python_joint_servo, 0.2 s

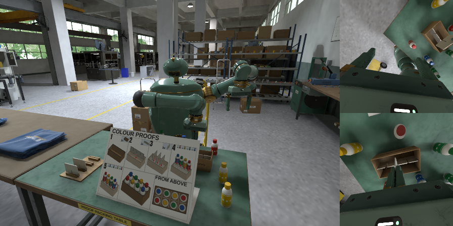R joints 113 7 -97 77 -110 107 -116, 522 8 1001, 0 -1 -100, -49 -87 1, 2. L joints 150 51 -116 103 163 -121 89, 448 274 1147, 0 0 -100, 0 -100 0, 110. Torso joints 268. Base. Camera 1319 -252 1432, -94 16 -31, 17 99 -1
right.servo_j([1.980, 0.117, -1.690, 1.337, -1.927, 1.872, -2.027])
right.gripper.move(0.002)
left.servo_j([2.611, 0.885, -2.016, 1.798, 2.848, -2.108, 1.552])
left.gripper.move(0.110)
torso.move(0.268)
base.move(0.000, 0.000, 0.000)

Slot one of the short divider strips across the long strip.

right.servo_j([1.955, 0.115, -1.695, 1.342, -1.940, 1.841, -2.005])
right.gripper.move(0.004)
